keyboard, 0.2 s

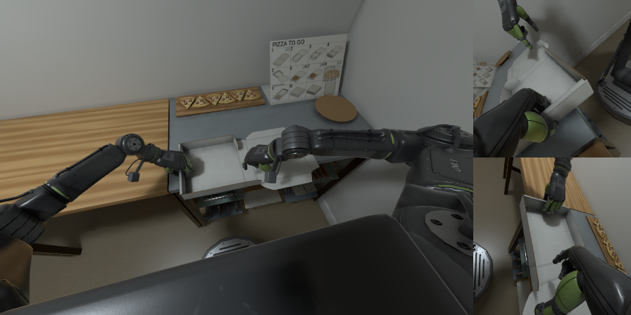R 74 517 279, 14 99 -5, -84 15 52, 57, tips 15 -2 124, 15 96 125, 6 44 74, -10 40 66, -21 39 59. L -226 595 309, -1 100 -1, -99 -1 -12, 4, tips 15 -43 123, 21 -63 124, 3 -62 124, -13 -60 121, -27 -63 109. Base. Head -13 56. Camera 1432, 0 83 55, 100 0 0

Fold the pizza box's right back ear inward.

R> d23 f3 s39 k2 q4 l3 x1 L> x4
